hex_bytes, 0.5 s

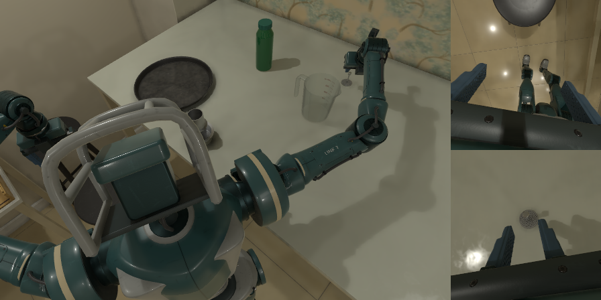R 429 714 864, 9 82 56, 99 0 -16, 36. L -529 630 462, 0 100 0, 90 0 43, 110. Base. Camera 812, -7 81 58, 100 8 0

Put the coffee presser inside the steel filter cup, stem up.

8327F89DA800800800ABD800800800800800800000800800800
